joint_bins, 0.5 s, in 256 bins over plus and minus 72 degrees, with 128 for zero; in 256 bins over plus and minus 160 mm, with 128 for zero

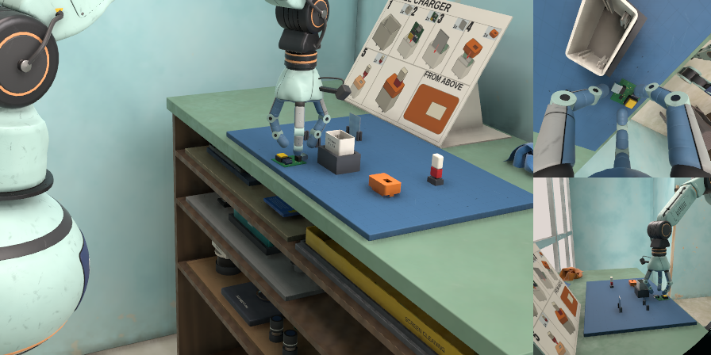R joints -27 47 78 -5 48 -158, 517 271 48, 0 0 -100, -99 -14 0, 41, tips 0 -30 146, 24 14 145, -24 14 145. Torso joints 268. Base. Camera -88 -1069 545, 35 86 -36, 93 -37 2

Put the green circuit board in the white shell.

128 130 124 127 130 128 34 128 129 129 127 127 129 129 128 129 128 128 128 128
